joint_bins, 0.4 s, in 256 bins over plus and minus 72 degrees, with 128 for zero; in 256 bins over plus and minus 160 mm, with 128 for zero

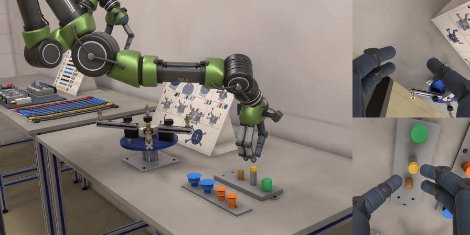R joints 22 21 65 35 -63 119, 616 -374 101, 0 0 -100, -87 -49 0, 23, tips 0 -20 145, 12 20 147, -12 20 146. L joints 30 4 131 39 -111 137, 429 346 346, 0 -1 -100, 81 -58 0, 40, tips 0 29 146, 12 -28 147, -12 -28 147. Torso joints 833. Base. Camera 76 -1347 490, 31 92 -25, 94 -33 -5

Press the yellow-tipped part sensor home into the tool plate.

128 129 122 129 133 124 47 128 128 128 128 128 128 128 128 128 128 128 128 128 128 128 82 128 128 128 128 128 128 128 128 128 128 128 128 128
